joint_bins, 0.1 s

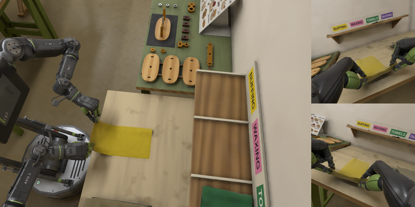R joints 72 52 -103 137 0 -63 115, 414 -69 81, 27 44 -85, 95 1 31, 0, tips 14 40 126, 16 55 127, 6 45 62, -10 43 56, -22 42 51. L joints 37 44 -65 137 3 -70 88, 410 51 86, 29 -43 -85, -95 -1 -31, 0, tips 15 -39 125, 16 -52 126, 6 -45 63, -10 -43 56, -22 -42 51. Torso joints 381. Base. Camera 760 -387 1145, -6 47 -88, 99 12 -1

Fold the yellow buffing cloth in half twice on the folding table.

138 128 131 125 155 133 122 0 128 128 128 128 128 128 128 128 128 128 128 128 128 128 128 137 126 134 125 152 121 125 0 128 128 128 128 128 128 128 128 128 128 128 128 128 128 128 128 128 128 128
